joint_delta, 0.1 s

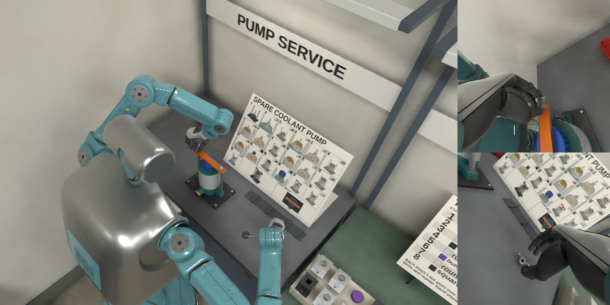R joints 123 101 -116 138 -112 54 -155, 408 -348 51, 0 0 -100, 95 30 0, 36, tips 15 22 124, 24 73 125, 6 72 125. L joints 154 -8 -130 85 148 -102 173, 420 64 210, -1 0 -100, 41 -91 0, 3, tips 14 -37 123, 31 -55 126, 9 -54 124. Torso joints 202. Base. Camera -157 -635 1240, 48 44 -76, 70 -71 3

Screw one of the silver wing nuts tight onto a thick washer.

R500498499499500500501499t500501500i500500500 L499500497496495501499497t505469485i489519490m496513493 B500500500
